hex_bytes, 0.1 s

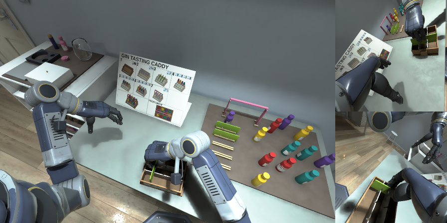R -51 610 225, -9 100 -4, -96 -8 28, 0, tips 15 39 124, 23 52 125, 6 53 125, -10 43 56, -22 42 51. L -249 528 352, 0 100 0, -92 0 -39, 96, tips 15 12 123, 21 -106 124, 4 -106 125, -13 -107 122, -28 -104 102. Base. Camera 710, 0 78 63, 100 0 0

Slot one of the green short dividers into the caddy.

7FB8037FA800800800FFF800800800800800800800800800800800800800800800800800800800800800000800800800800800800800800800800800800800800800800800800
